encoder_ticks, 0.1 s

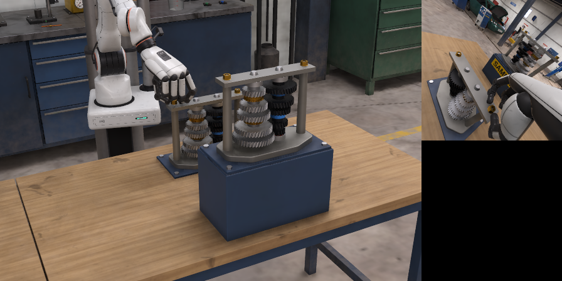R joints -11 12 93 14 55 -64, 648 208 1022, 0 1 -100, 70 72 0, 5, tips 12 47 155, 38 83 157, 9 64 101, -14 58 91, -30 57 82. Torso joints 425. Base. Camera 2315 79 1676, -90 13 -43, 16 99 -2
1927,2185,3108,2211,2671,1314,5,12,47,155,38,83,157,9,64,101,-14,58,91,-30,57,82,425,0,0,2048

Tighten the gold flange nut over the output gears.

1927,2185,3108,2211,2671,1315,0,11,54,154,38,77,156,9,63,101,-14,58,91,-30,57,81,425,0,0,2048
